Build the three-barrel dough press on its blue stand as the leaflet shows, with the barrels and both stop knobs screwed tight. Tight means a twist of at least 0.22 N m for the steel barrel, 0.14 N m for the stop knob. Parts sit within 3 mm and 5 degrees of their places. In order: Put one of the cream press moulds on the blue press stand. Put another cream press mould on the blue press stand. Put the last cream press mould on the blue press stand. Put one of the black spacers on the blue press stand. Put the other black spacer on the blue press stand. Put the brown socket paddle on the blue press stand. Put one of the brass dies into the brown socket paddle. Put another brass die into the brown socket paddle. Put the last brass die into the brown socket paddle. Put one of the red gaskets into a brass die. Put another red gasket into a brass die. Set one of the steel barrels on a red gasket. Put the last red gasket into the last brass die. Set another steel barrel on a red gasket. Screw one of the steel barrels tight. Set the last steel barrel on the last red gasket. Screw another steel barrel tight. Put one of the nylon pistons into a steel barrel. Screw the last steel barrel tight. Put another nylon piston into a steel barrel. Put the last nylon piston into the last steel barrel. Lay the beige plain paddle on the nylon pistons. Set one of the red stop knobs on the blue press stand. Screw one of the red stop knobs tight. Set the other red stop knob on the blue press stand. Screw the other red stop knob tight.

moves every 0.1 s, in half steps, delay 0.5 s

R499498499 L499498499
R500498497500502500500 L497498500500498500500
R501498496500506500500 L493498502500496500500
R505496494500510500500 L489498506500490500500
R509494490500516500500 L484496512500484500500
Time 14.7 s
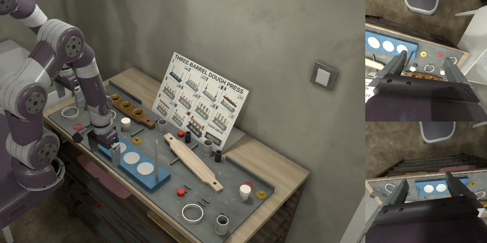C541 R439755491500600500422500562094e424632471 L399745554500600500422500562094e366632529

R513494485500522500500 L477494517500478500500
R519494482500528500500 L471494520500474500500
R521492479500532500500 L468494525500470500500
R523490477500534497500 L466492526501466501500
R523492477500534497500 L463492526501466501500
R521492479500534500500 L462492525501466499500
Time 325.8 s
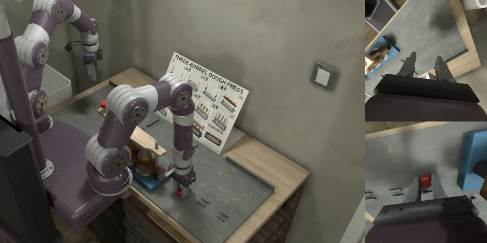C541 R505809499500600499425500566029e495683491 L410755613500600499501501600050e392656561

R525438477500496500500
R519436482500486500500
R509438489500476500500
R504440495499468502500
R500442500499464502500
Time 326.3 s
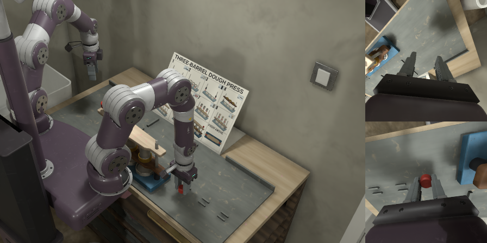C541 R507800496500600500425500566029e493675487 L410755613500600499501501600050e392656561

R497444500500462500500
R496444499500462500500
R497442500500462500500
R497442500499462502500
R497444500499462502500
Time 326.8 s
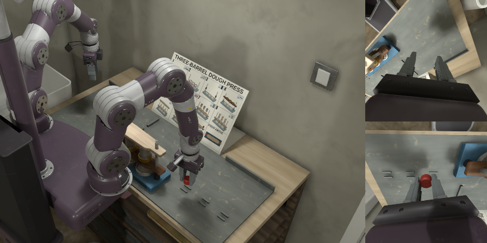C541 R510785494500600500414500550029e489664480 L410755613500600499501501600050e392656561

R497444500500462500500
R496444499500462500500
R496444499499462502500
R493448502499462502500
R488454505500464500500
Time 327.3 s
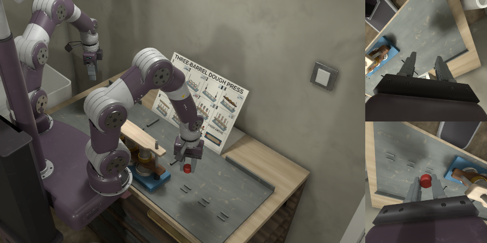C541 R509768494500600500401500513029e478652474 L410755613500600499501501600050e392656561

R477466511500464500500
R466478521500462500500e480482501 Le500502500
R459484525500462500500
R458486527500462503500
R456486525500462503500
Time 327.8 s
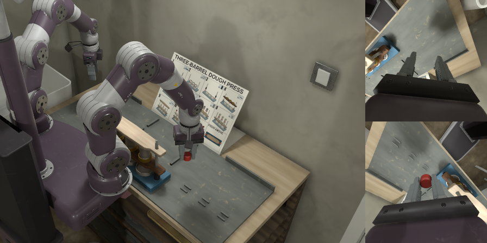C541 R508755495500600500402500481029e471646469 L410755613500600499501501600050e392656561

R458486527502464501500
R459490525502466501500
R459492522502468501500
R460496524502470501500
R460500524502474501500
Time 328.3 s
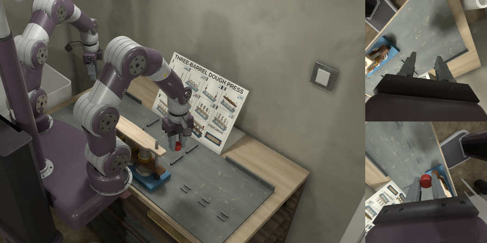C541 R498750501500600499415500448029e464642468 L410756613500600499501501600050e392656561

R465504522502480501500
R471508517502484501500
R479510511500488500500
R486510507500492500500
R493510502
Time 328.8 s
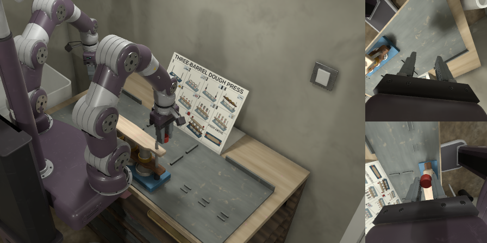C541 R487748508501600500435500424029e459641468 L410755613500600499501501600050e392656561

R498510499
hold
hold
hold
R498500499
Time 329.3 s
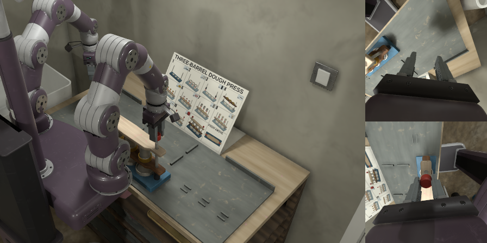C541 R481750512501600499444500417029e458642471 L410755613500600499501501600050e392656561

R498504499
R500506497
R500506497e506496511 Le500502500
R500506497
R500506497
R500506497
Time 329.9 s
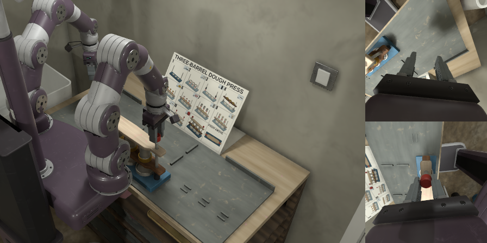C541 R481752512500600500444500417029e459642472 L410755613500600499501501600050e392656561

R500506497
hold
R498500499
hold
hold
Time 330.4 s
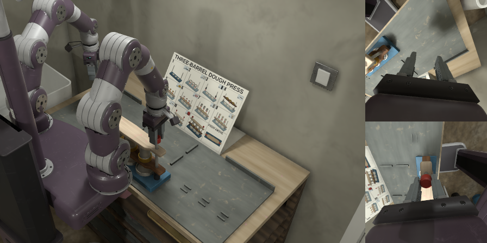C541 R481754512500600500444500417029e460642474 L410755613500600499501501600050e392656561

hold
R498500499500510500500
R500500497502524501500
R500502497502544501500
R498502499500562500500
R498502499500580500500
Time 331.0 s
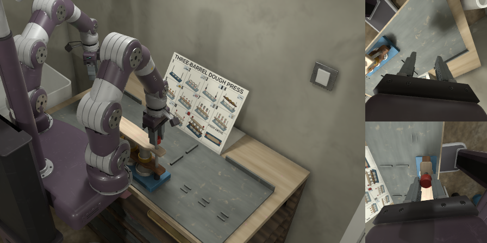C541 R481754512501600500444500417029e460642475 L410755613500600499501501600050e392656561

R498502499500592500500
R498502499500596500500
R498502499500596500500
R498502499500598500500
R498502499500598500500
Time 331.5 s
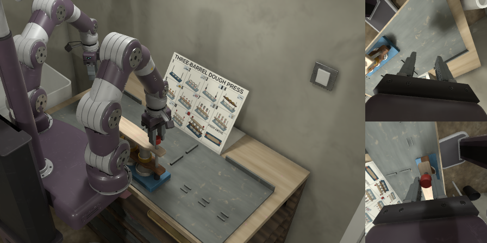C541 R481754512500600500417500444029e460642475 L410755613500600499501501600050e392656561

R498502499500596500500
R498502499500596500500
R498502499500598500500
R498500499500598500500
R498500499500598500500
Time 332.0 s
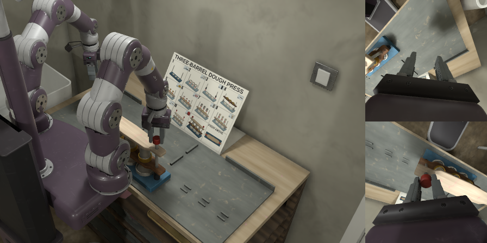C541 R481754512500600500405500531029e460642475 L410755613500600499501501600050e392656561

R498502499500596500500
R498502499500596500500
R498502499500596500500
R498502499500596500500
R498502499500598500500
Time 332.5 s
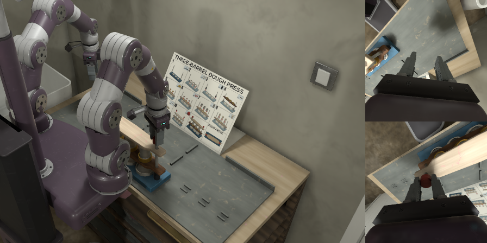C541 R481755512500600500466500594029e461642475 L410755613500600499501501600050e392656561

R498502499500598500500
R498502499500596500500
R498502499500596500500
R498502499500594500500
R498502499500586500500
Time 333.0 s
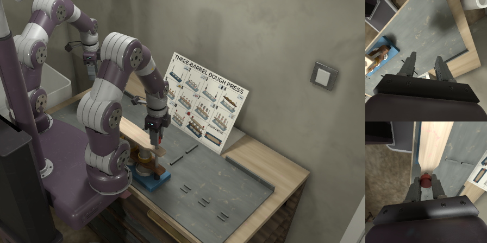C541 R481755512500600500545500589029e461642475 L410755613500600499501501600050e392656561

R498502499500572500500
R498502499500552500500
R498502499500534500500
R498502499500516500500
hold
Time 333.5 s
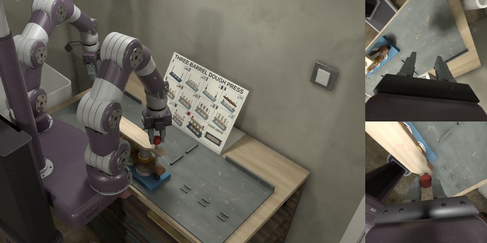C541 R481755512500600500599500512029e461642475 L410755613500600499501501600050e392656561

hold
R498502499500500500514
R498502499500500500513
hold
hold
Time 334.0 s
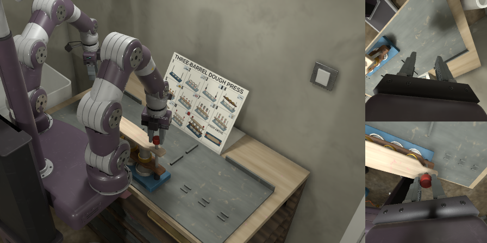C541 R481755512500600500597500476029e461642475 L410755613500600499501501600050e392656561

R498498496500496500500
R500498497500486500500
R500498497500470500500
R500500497500442500500
R500500497500418500500
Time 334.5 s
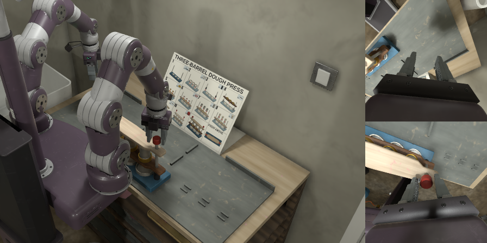C541 R481755513500600500597500476042e461642475 L410756613500600499501501600050e392656561

R500498497500404500500
R498498499502398501500
R498498499502396501500
R500498497500394500500
R500498497500394500500
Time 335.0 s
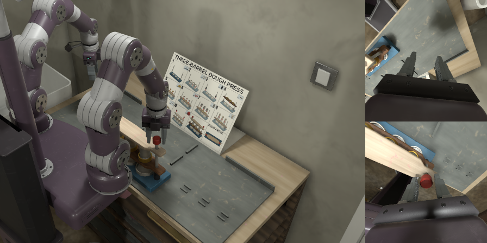C541 R481755512500600500600500501042e461642475 L410755613500600499501501600050e392656561

R500498497500394500500
R500500497500394500500
R500500497500394500500
R500498497500394500500
R498498499500396500500
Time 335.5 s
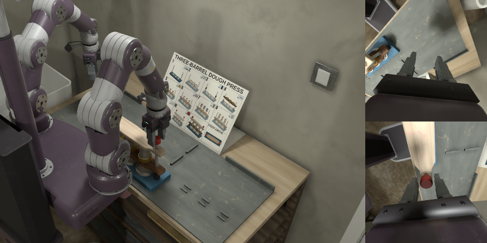C541 R481755512500600500548500588042e461642475 L410755613500600499501501600050e392656561

R498498499500396500500
R500500497500394500500
R500500497500394500500
R500498497500394500500
R500498497500394500500
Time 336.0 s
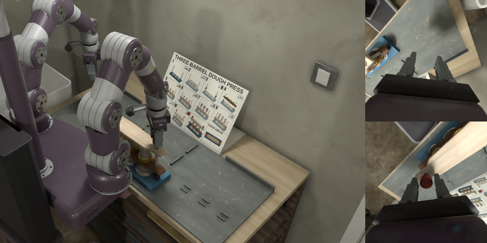C541 R481755512500600500461500592042e461642475 L410755613500600499501501600050e392656561

R500498497500394500500
R500500497500394500500
R500500497500394500500
R498498499500396500500
R498498499500396500500
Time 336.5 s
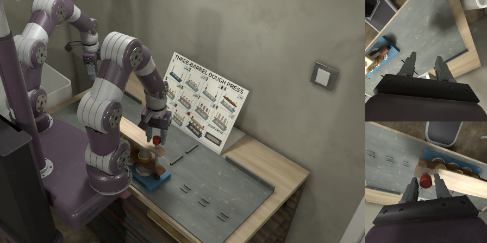C541 R481755512500600500400500507042e461642475 L410755613500600499501501600050e392656561

R500498497500394500500
R500498497501394498500
R501498498501394498500
R500498497500396500500
R500498497500400500500
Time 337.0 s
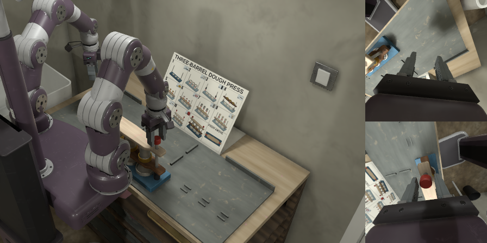C541 R481755512500600500432500426042e461642475 L410755613500600499501501600050e392656561

R500500497500410500500
R498500499500432500500
R498498499500456500500
R500498497500480500500
R500498497
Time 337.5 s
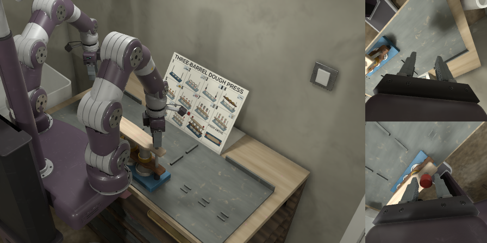C541 R481755512500600500525500403042e461642475 L410755613500600499501501600050e392656561

hold
R498498499502500501483
hold
hold
hold
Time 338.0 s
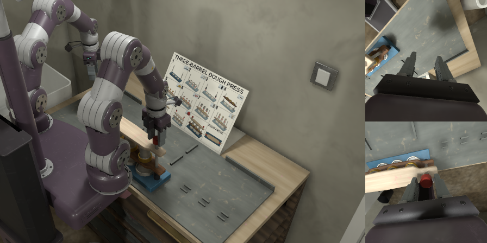C541 R481755512500600500572500431042e461642475 L410755613500600499501501600050e392656561

R498500499500502500500
R500500500500512500500
R500500500500526500500
R500500500501548498500
R500500500501570498500
R500500500500586500500
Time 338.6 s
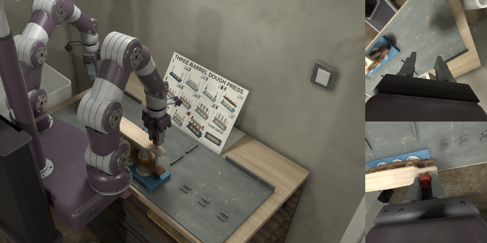C541 R481755512500600500572500431029e461642475 L410755613500600499501501600050e392656561

R500500500500596500500
R501500498500602500500
R501500498500602500500
R500500497500602500500
R500500497500600500500
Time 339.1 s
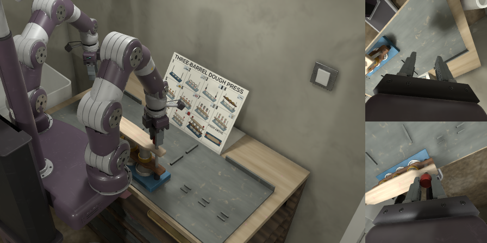C541 R481755512500600500537500407029e461642475 L410755613500600499501501600050e392656561

R500500497500600500500
R500500497500602500500
R500500497500602500500
R500500497500600500500
R498500496500600500500
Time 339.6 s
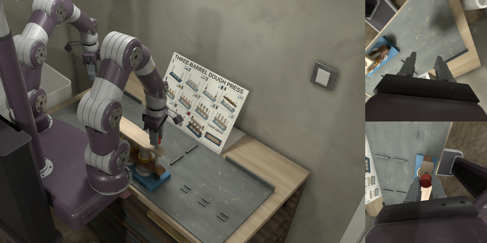C541 R481755512500600500446500416029e461642475 L410755613500600499501501600050e392656561

R498500496500600500500
R498500496500600500500
R498500496500602500500
R498500496500602500500
R497500497500600500500
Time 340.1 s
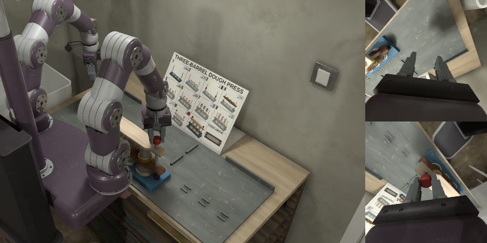C541 R481755513500600500401500486029e461642476 L410755613500600499501501600050e392656561

R497500497500600500500
R497500497500600500500
R497500497500600500500
R497500497500602500500
R497500497500602500500
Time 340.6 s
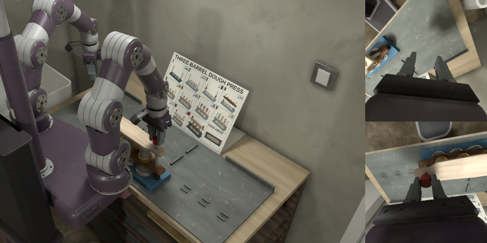C541 R482755512500600500439500579029e461642476 L410755613500600499501501600050e392656561

R497500497500600500500
R497500497500600500500
R497500497500600500500
R497500497500602500500
R498500499500600500500
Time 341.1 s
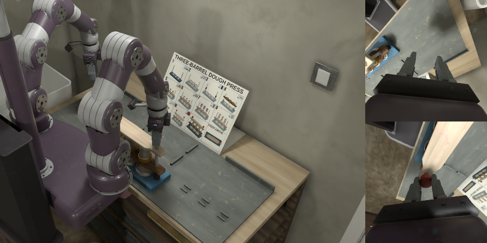C541 R482755512500600500519500598029e461642476 L410755613500600499501501600050e392656561

R498500499500592500500
R498500499500578500500
R498500499500556500500
R498500499500536500500
R500500500500518500500
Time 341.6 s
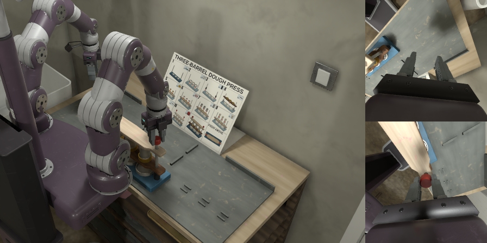C541 R481755512500600500595500532029e461642475 L410755613500600499501501600050e392656561

hold
hold
R500500500501500498515
R500500500501500498513
hold
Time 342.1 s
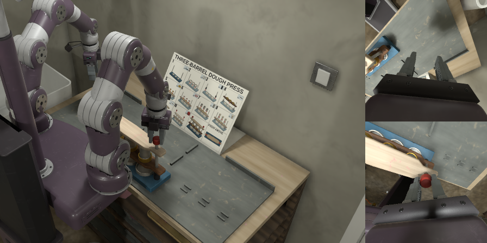C541 R481755512500600500597500477029e461642476 L410755613500600499501501600050e392656561

hold
R498498496502496501500
R498498496502486501500
R500498497500470500500
R500498500500442500500
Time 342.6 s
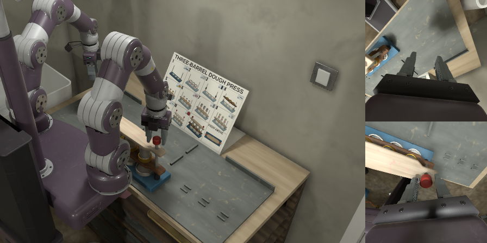C541 R481755512500600500597500476042e461642476 L410755613500600499501501600050e392656561

R498498499500418500500
R500498497500404500500
R500500497500398500500
R500500497500396500500
R500498497500394500500
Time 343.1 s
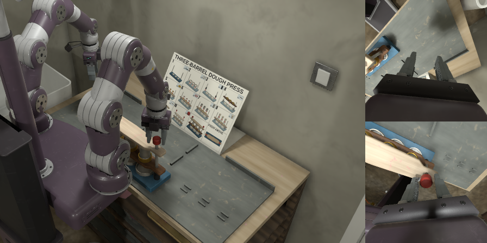C541 R481755512500600500600500493042e461642476 L410755613500600499501501600050e392656561

R500498497500394500500
R500498497500394500500
R498500499500394500500
R498500499500394500500
R500498497500394500500
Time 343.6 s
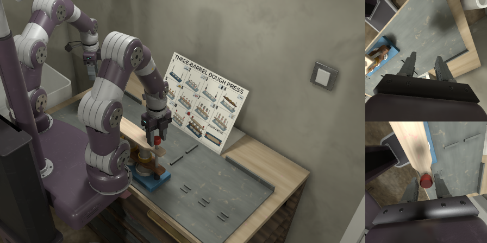C541 R481755512500600500565500576042e461642476 L410755613500600499501501600050e392656561

R500498497500394500500
R500500497499396502500
R500500497499396502500
R500498497500394500500
R500498497500394500500
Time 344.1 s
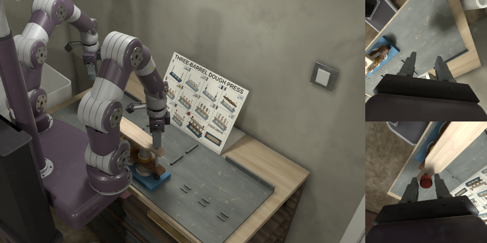C541 R481755512500600500480500598042e461642476 L410755613500600499501501600050e392656561

R498498499500394500500
R498500499500394500500
R500500497500394500500
R500498497500394500500
R500498497500394500500
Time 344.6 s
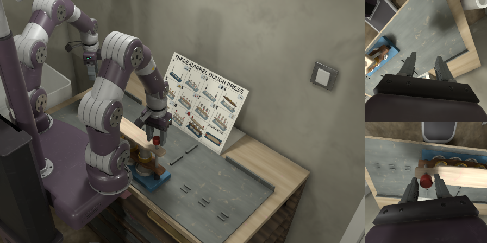C541 R481755512500600500404500527042e461642476 L410755613500600499501501600050e392656561

R500500497500394500500
R500500497500396500500
R500498497502396501500
R498498499502394501500
R498498499501396498500
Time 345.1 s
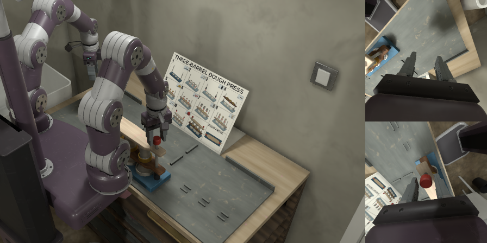C541 R481755512500600499419500441042e461642476 L410755613500600499501501600050e392656561

R500498497501400498500
R500498497500410500500
R500498500500432500500
R500500500500456500500
R500500497500480500500
